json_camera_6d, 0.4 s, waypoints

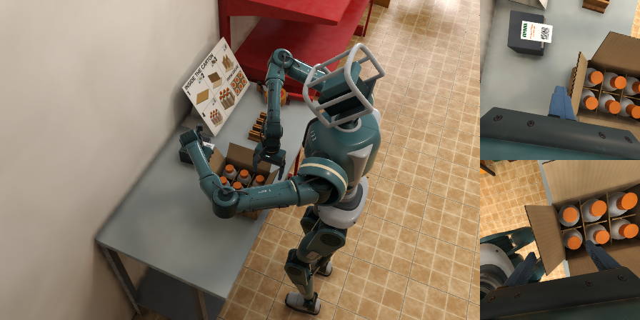R 108 48 1695, -5 72 69, -91 -32 27, 94. L -148 -2 1745, 15 35 93, 91 33 -27, 0. Base. Camera 2432, -1 -63 -78
{"right": {"position": [0.108, 0.048, 1.695], "rotation": [-0.415, 0.613, -0.673, -0.909, -0.317, 0.272], "gripper": 0.094}, "left": {"position": [-0.148, -0.002, 1.745], "rotation": [0.395, -0.879, 0.266, 0.906, 0.325, -0.270], "gripper": 0.000}, "base": [0.000, 0.000, 0.000]}

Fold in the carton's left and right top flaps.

{"right": {"position": [0.109, 0.051, 1.698], "rotation": [-0.416, 0.614, -0.671, -0.908, -0.319, 0.272], "gripper": 0.094}, "left": {"position": [-0.148, -0.001, 1.746], "rotation": [0.395, -0.879, 0.266, 0.906, 0.325, -0.270], "gripper": 0.000}, "base": [0.000, 0.000, 0.000]}
